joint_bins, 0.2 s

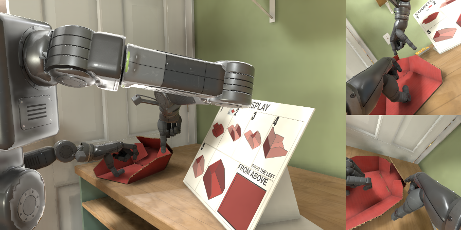R joints 66 62 -78 109 51 -48 44, 508 -241 960, 9 9 -99, 96 24 11, 71, tips 15 -12 123, 15 104 124, 6 44 74, -10 40 66, -22 39 59. L joints 19 8 -47 93 26 -22 -2, 454 -136 891, 39 -54 -75, -52 54 -66, 28, tips 16 -17 106, 16 -77 108, 6 -44 74, -10 -40 66, -21 -40 59. Torso joints 357. Base. Camera -574 -579 1202, 96 27 -13, 27 -96 -3

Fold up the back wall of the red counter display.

109 133 132 146 74 138 159 182 128 128 128 128 129 127 128 128 128 128 128 128 128 128 128 128 128 128 128 128 128 128 76 127 128 128 128 128 128 128 128 128 128 128 128 128 128 128 128 128 128 128
